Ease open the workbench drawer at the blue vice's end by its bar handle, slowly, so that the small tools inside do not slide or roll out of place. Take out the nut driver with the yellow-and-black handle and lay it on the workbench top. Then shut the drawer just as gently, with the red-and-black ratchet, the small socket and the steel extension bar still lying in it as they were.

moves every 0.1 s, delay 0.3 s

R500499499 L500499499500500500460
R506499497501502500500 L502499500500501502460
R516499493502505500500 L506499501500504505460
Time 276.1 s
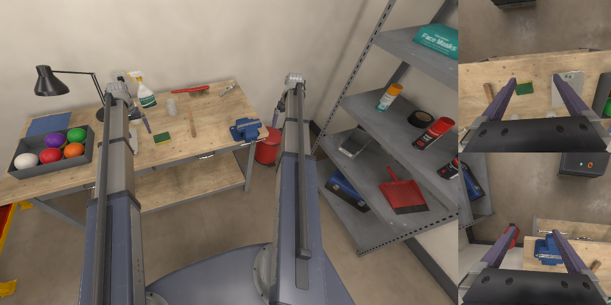C551 R564674433500600500405500468080e559611408 L392674417500600500405500468080e400611393

R531498487504509499500 L512498503500507509500
R544498481506512499500 L517496505501510513462
R552498476507515498500 L521495507501512515500
R553497474508516498500 L521493507501513516500
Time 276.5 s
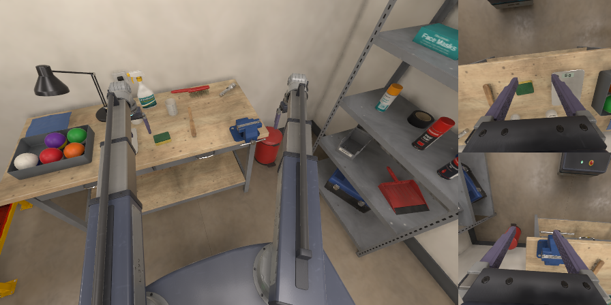C551 R569674431500600502404501473080e564611405 L394674418494600500404494472063e405611393

R553497472508516497500 L521491507501513516500
R553496470508516497500 L522489508501514516500
R552496467507516497500 L523487508501514516500
R550495466507517497500 L523486508501514516500
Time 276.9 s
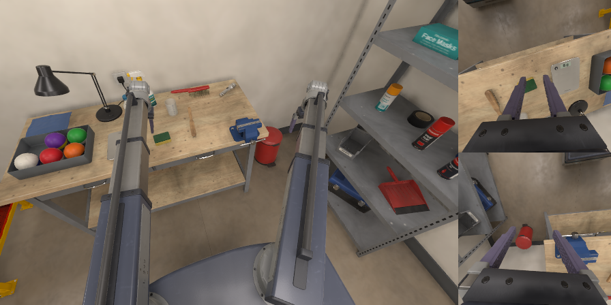C551 R590673421504599512400505494080e578611391 L402672421474597504404475488034e422611394

R549495464508517497500 L524484508502514516500
R547494462508516497500 L525483509502513515500
R545494460508516497500 L526482509502513515500
R544493458507517496500 L527480509502514515500
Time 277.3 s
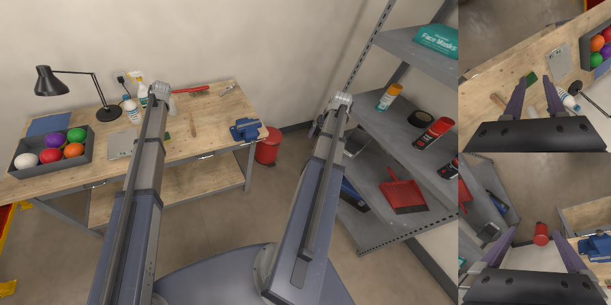C551 R612672407512597521402508520080e590611374 L412666425453587513412452507034e440611392

R543493456507517496500 L529479508503514515500
R541492454507517496500 L530478508503514515500
R539492453508517496500 L531476508503514515500
R536491452508517496500 L532475507503514515500
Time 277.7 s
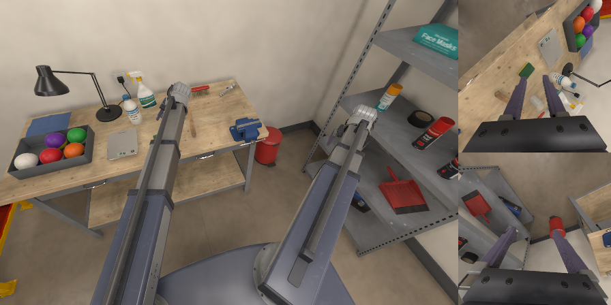C551 R629670391521594527409509541080e599611357 L423659428440576525426436520034e457611388

R534491451507517496500 L533475506503514515500
R532490449507517495500 L535474506503514515500
R530490447507517495500 L537473506503514515500
R528489445508517495500 L539472504503514515500
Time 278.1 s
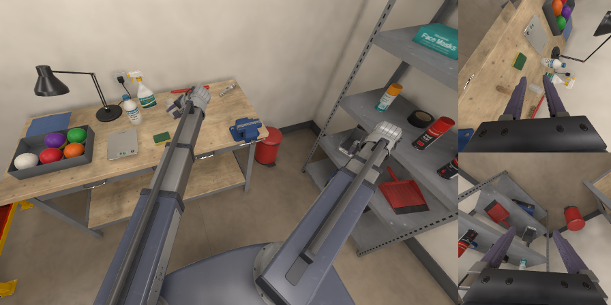C551 R642668375531590531420507559080e604611339 L434651431433564538443423529034e472611382

R525488444508517495500 L540472503503514515500
R523488444507517494500 L540472502503514515500
R520488444507517494500 L541472501504514515500
R517488445506516494500 L541472499504513514500
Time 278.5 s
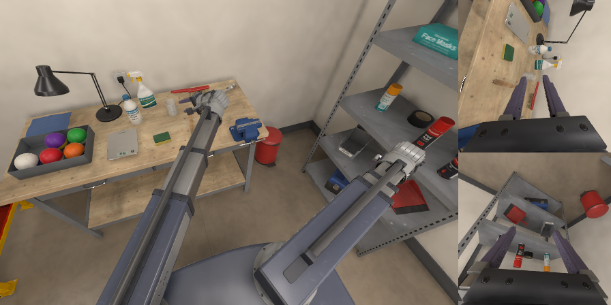C551 R654664352545584532438504578080e606611320 L451640433430546555469411534034e486611376

R512489454506514495500 L536476498504511512500
R508491465504510496500 L527482499503508509500
R504494480502506497500 L515489499502505505500
R501496491
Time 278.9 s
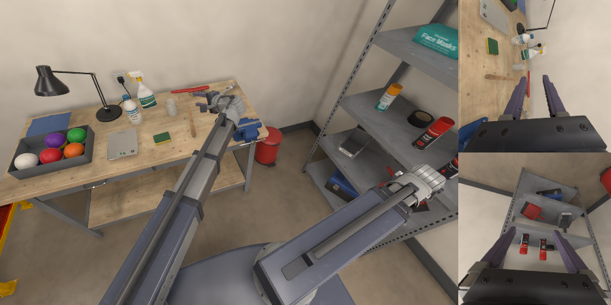C551 R660660334555578529453501588080e603611305 L465631433433532567489406534034e498611368

R499498498
R498499500500501500500 L498499500500500500500
hold
hold
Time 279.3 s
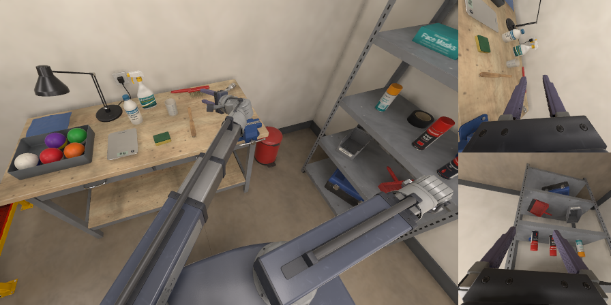C551 R662659329558576527458500591080e602611301 L470629433434528570495406532034e501611366

R499498500
hold
L497499500
hold
L497499500
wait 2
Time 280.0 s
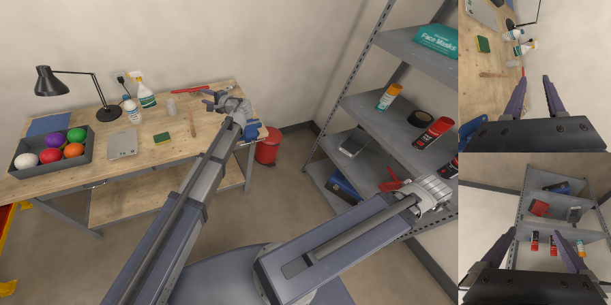C551 R662659329559576527458500591080e602611302 L469629433434528570495406532034e501611366

hold
R499500500 L499500500
R499502500 L499503500
R499506500e500507500 L499506500e500507500
R498509500e500511500 L498510500e500511500
R498513500e500514500 L498514500e500514500
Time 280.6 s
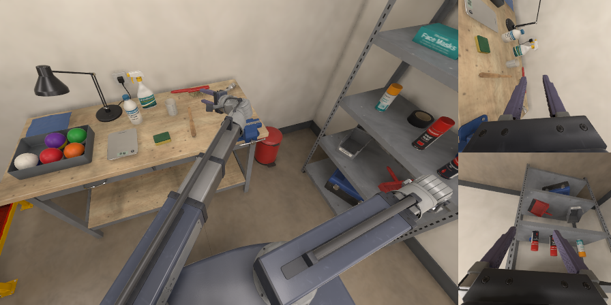C551 R662659329558577527458500591080e602611302 L469629433434528570495406532034e501611366

R498517500e500518500 L498518500e500518500
R499520500e501522500 L499521500e500522500
R499523500e501523500 L499524500e500523500
R499527500e502524500 L499527500e500524500
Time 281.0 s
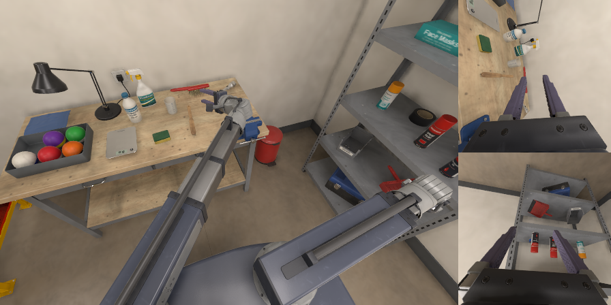C551 R662659329558577527458500591080e602611302 L469629433434528570495406532034e501611366

R499530499e504525501 L498530499e499525501
R499530499e504525501 L498531499e499525501
R499529500e502525501 L498529500e500525501
R498528500e501525501 L499528500e500525501
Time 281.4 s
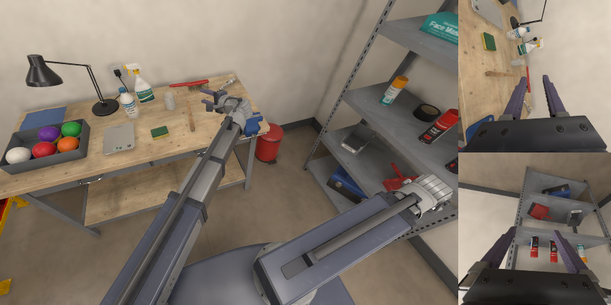C551 R662660329558577526458500591080e603611302 L469629433434528570494406533034e501611366

R499527500e500525500 L499526500e500525501
R499526500e500525500 L499526500e500525500
R499528500e501525500 L499527500e500525500
R498528500e501525500 L499528500e500525500
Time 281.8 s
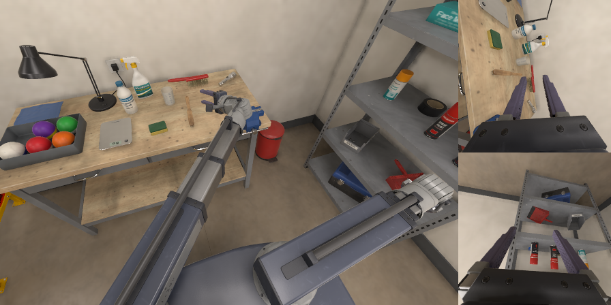C551 R662660329557578526458500591080e603611302 L469630433435529570494406534034e500611366

R499528500e501525500 L499528500e500525500
R499527500e501525500 L498527500e500525500
R499528500e501525500 L498527500e500525500
R499526500e500525500 L498526499e500525500
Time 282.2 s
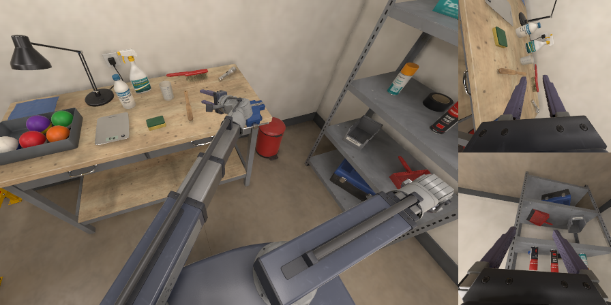C551 R662660329557578526458500591080e603611302 L469630433435529570494406534034e501611366

R499527500e500525500 L499526499e500525500
R499527500e501525500 L499527500e500525500
R498528500e501525500 L499528500e500525501
R498526500e500525500 L499526500e500525501
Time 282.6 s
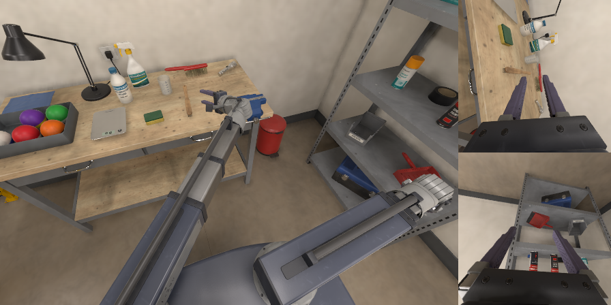C551 R662660329557578526458500591080e603611302 L469630433435529570494406534034e500611366

R499526499e500525500 L499526500e500525500
R499527499e501525500 L499526500e500525500
R499527500e502525500 L499527500e500525500
R499528500e501525500 L499527500e500525500
